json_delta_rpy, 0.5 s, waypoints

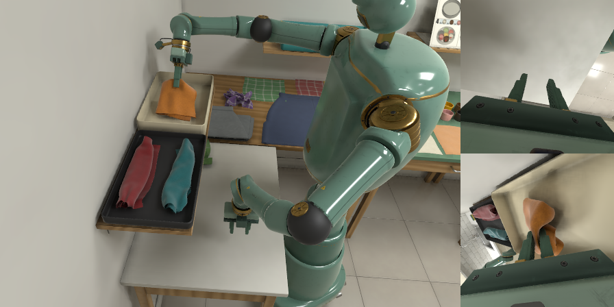R 629 -170 416, 6 56 -83, 0 -83 -56, 12. L 368 235 113, 0 0 -100, -100 0 0, 41. Base. Camera 423 851 1028, -1 -74 -68, -100 -4 5

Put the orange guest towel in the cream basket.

{"right": {"position": {"x": -13.4, "y": -77.9, "z": 91.7}, "rotation": {"roll": -34.7, "pitch": -0.4, "yaw": -0.2}, "grip": 0.07}, "left": {"position": {"x": 0.0, "y": 0.1, "z": -0.2}}, "base": {"forward": 0.2, "left": 0.0, "turn_left": 0.0}}
